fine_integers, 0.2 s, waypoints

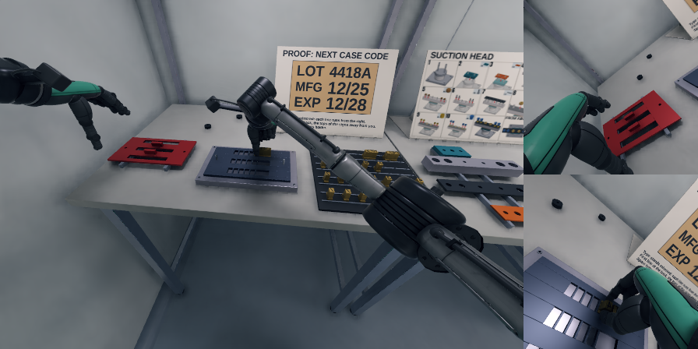R 672 -17 37, 0 0 -100, 98 -17 0, 5, tips 16 33 125, 16 61 126, 6 45 63, -10 43 56, -22 42 50. L 612 332 150, 24 -4 -97, -96 15 -24, 96, tips 15 12 123, 21 -106 124, 4 -106 125, -13 -107 122, -28 -104 102. Base. Camera 181 -4 373, 74 -4 -67, -5 -100 1
67177,-1735,3674,-24065,-20186,-48,476,1576,3311,12487,1632,6095,12558,631,4478,6302,-988,4296,5552,-2185,4174,5047,61243,33157,15017,-19344,22591,-2749,9600,1506,1199,12309,2110,-10567,12423,397,-10621,12529,-1254,-10689,12154,-2813,-10442,10219,0,0,0

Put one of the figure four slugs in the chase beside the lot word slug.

67180,-1727,3692,-24067,-20188,-55,1122,1576,2711,12487,1632,6695,12558,631,4478,6502,-1004,4277,5565,-2134,4131,5086,61235,33158,15046,-19341,22589,-2750,9600,1506,1198,12309,2110,-10567,12423,396,-10621,12529,-1255,-10689,12155,-2814,-10442,10219,-6,-4,1
